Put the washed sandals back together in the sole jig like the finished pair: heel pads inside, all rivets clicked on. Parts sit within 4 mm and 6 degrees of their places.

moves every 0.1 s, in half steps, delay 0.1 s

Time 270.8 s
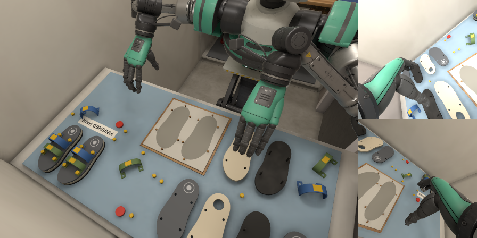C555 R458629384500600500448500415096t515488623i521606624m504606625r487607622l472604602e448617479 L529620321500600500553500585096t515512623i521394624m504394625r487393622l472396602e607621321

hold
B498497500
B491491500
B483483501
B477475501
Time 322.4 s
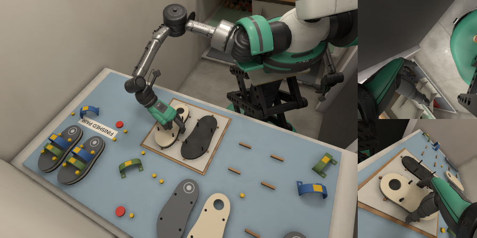C555 R471680370499600500587501450096t515491624i524602625m506603625r490541562l478540556e482621453 L664749465464561571418443507096t515512623i521394624m504394625r487393622l472396602e660669510

Rm500499500r500500502l501499504
Rr500500502l500500502
Rr500500502l500500501
Rr500499501
R500492500r500499501
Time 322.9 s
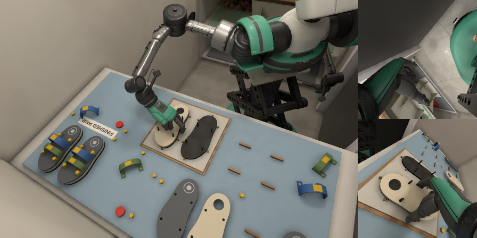C555 R471680370499600500587501450096t515491624i524602625m506602625r490541565l479539560e482621453 L664749465464561571418443507096t515512623i521394624m504394625r487393622l472396602e660669510

R502478500
R502462498
R503450494
R505452478
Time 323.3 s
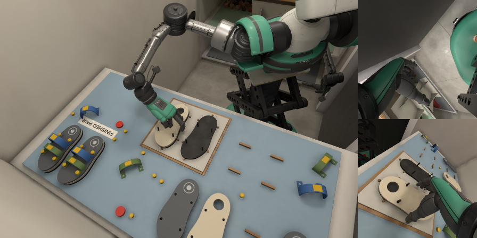C555 R471673369499600499587501450096t515491624i524602625m506602625r490540566l479539560e483619453 L664749465464561571418443507096t515512623i521394624m504394625r487393622l472396602e660669510

R513464455
R520478434
R526492420498500502500
R528498415
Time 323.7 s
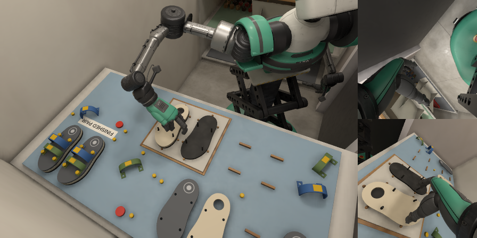C555 R475668356498600499587501451096t515491624i524602625m506602625r490540566l479539560e479619444 L664749465464561571418443507096t515512623i521394624m504394625r487393622l472396602e660669510

R529498413
R529498413498500502500
R527498413496500502500
R526496415
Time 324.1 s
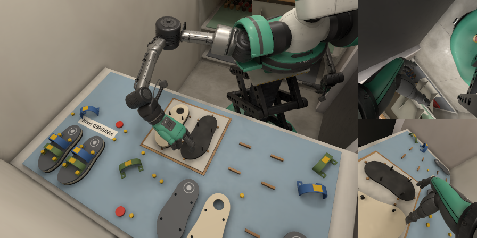C555 R481667338498600498587501451096t515491624i524602625m506602625r490540566l479539560e475621429 L664749465464561571418443507096t515512623i521394624m504394625r487393622l472396602e660669510

R530496415
R532496415498500502500
R534496415496498502500
R532498415
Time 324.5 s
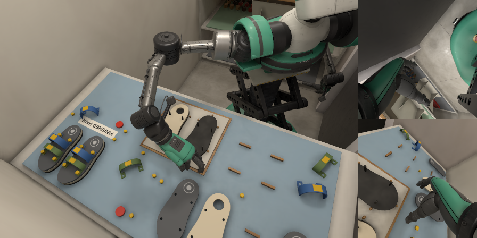C555 R488667319497600497587501451096t515491624i524602625m506602625r490540566l479539560e475626412 L664749465464561571418443507096t515512623i521394624m504394625r487393622l472396602e660669510

R530500415
R528502415498500502500
R527500413
R525498412496500502500
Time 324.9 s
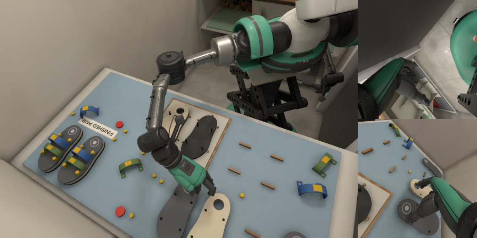C555 R494667301497600496587500451096t515491624i524602625m506602625r490540566l479539560e480634392 L664749465464561571418443507096t515512623i521394624m504394625r487393622l472396602e660669510

R525498412
R524502416
R525510422498500504500
R522520434
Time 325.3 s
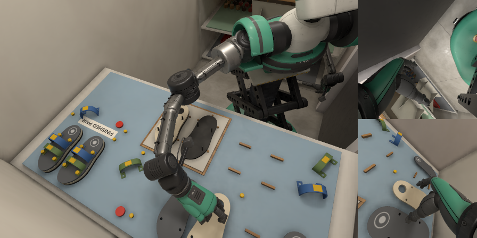C555 R500668283497600495587500451096t515491624i524602625m506602625r490540566l479539560e491638374 L664749465464561571418443507096t515512623i521394624m504394625r487393622l472396602e660668510

R514534451e539498458
R508544469e525502477
R502548484
R501542492
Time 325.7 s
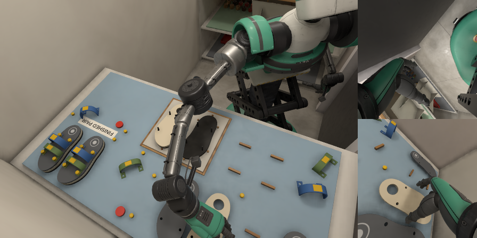C555 R502677275496600495587501451096t515491624i524602625m506602625r490540566l479539560e498639367 L664749465464561571418443507096t515512623i521394624m504394625r487393622l472396602e660668510

R498532498
R500518498
R500508500
hold
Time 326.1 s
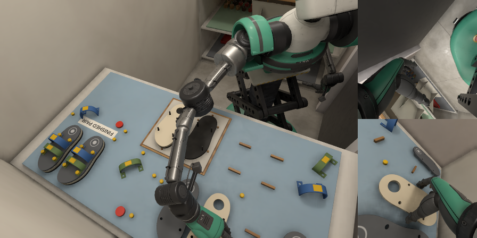C555 R502682275496600494587501451096t515491624i524602625m506602625r490540566l479539560e498640367 L664749465464561571418443507096t515512623i521394624m504394625r487393622l472396602e660668510

hold
hold
Rt500505500i500495500m500495500
hold
Rt500505500i500496500m500495500
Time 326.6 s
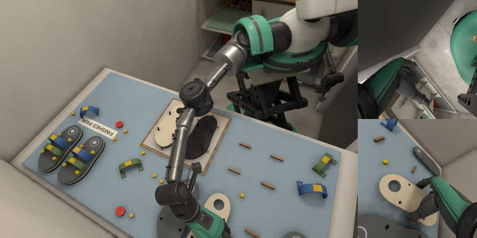C555 R502682275496600494587501451088t516495624i524597626m506599625r490540566l479539560e498641367 L664749465464561571418443507096t515512623i521394624m504394625r487393622l472396602e660668510

Rt499505500i500496500m500495500
Rt499503500i500496500m500495500
Rt499500500i500496500m501500500
Rt500507501i500499500m500498500
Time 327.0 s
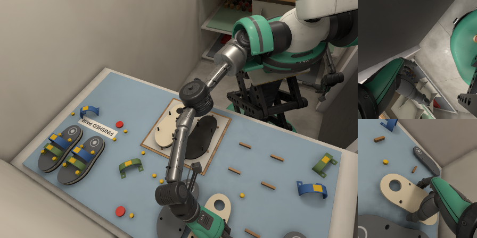C555 R502682275496600494587501451084t515496624i524594625m506596625r490540566l479539560e498641367 L664749465464561571418443507096t515512623i521394624m504394625r487393622l472396602e660668510

Rt501517502i499496501m500494500r500500498l500500498
Rt502526501i499492501m500489500r500500497l501500497
Ri499489501r500500497
Rm500487500r500500497l501501497
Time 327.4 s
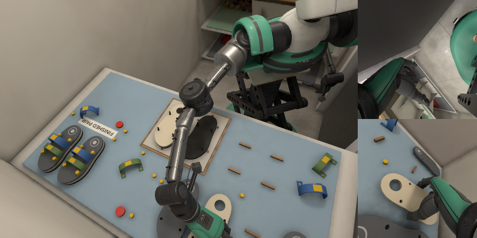C555 R502682275496600494587501451081t515500625i524595626m506597625r490540563l479539557e498641367 L664749465464561571418443507096t515512623i521394624m504394625r487393622l472396602e660668510

R500494500r500500497
R500484500r500500497l500500498
R499472506t500522500r500500497l500500498
R501460512
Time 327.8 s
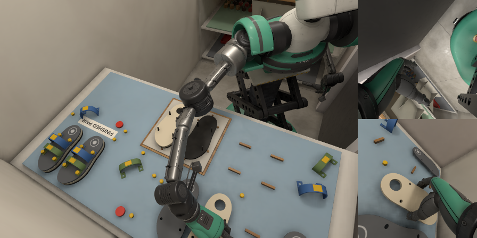C555 R502679275496600494587501451081t516500625i524595626m506597625r490540560l479540554e498640367 L664749465464561571418443507096t515512623i521394624m504394625r487393622l472396602e660668510

R499454524r500501497l500501498
R498454534
R496464550
R496478564r499501499l500501499
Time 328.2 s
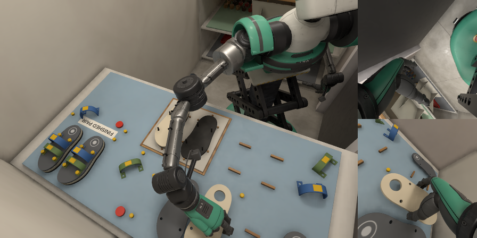C555 R502670282496600494587501451081t516499625i524595626m506597625r490541557l479541552e491638374 L664749465464561571418443507096t515512623i521394624m504394625r487393622l472396602e660668510

R497492576
R498494584
R499496591r500502499
R501496591
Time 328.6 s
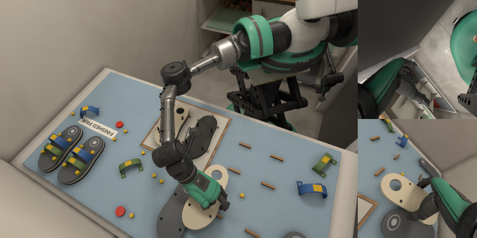C555 R501668300495600494587501451081t516499625i524595626m506597625r490542556l478542552e479634393 L664749465464561571418443507096t515512623i521394624m504394625r487393622l472396602e660669510

R499498589
R498500586
R496502586e487462589
R496502588
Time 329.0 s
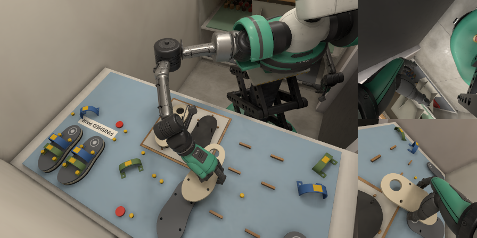C555 R501668318495600494587501451081t516500625i524595626m506596625r490543556l478542551e475624413 L664749465464561571418443507096t515512623i521394624m504394625r487393622l472396602e660668510

R496498588
R498500586502500500500
R498496586
R495496590
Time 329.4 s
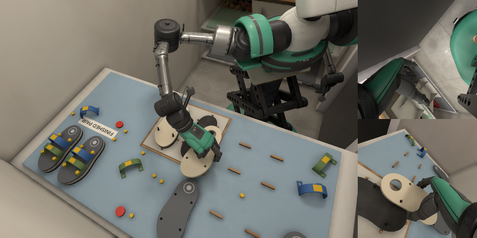C555 R500668337495600494587501451081t516500625i524595626m506596625r490543556l478542551e476618432 L664749465464561571418443507096t515512623i521394624m504394625r487393622l472396602e660668510

R494498586
R497502574
R500508552
R499516528
